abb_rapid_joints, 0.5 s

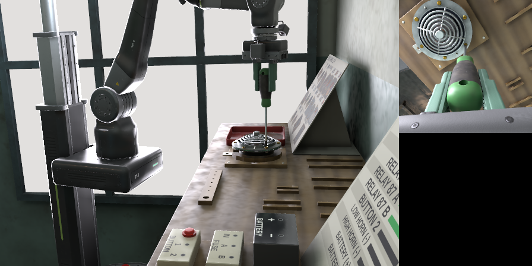R joints 4 33 62 0 84 -78, 604 -102 219, 0 0 -100, 96 -28 0, 31. Torso joints 424. Base. Camera 893 -1253 378, -38 90 -23, 93 38 -4
MoveAbsJ [3.9,33.5,62.5,0.3,83.9,-77.9], vmax, fine, tool0;
g_MoveTo 31.4;
Set_torso [423.9];
Set_base [0.0,0.0,0.0];

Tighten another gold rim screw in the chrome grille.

MoveAbsJ [3.8,33.4,63.1,0.0,83.5,-60.3], vmax, fine, tool0;
g_MoveTo 21.5;
Set_base [0.1,-0.1,0.0];
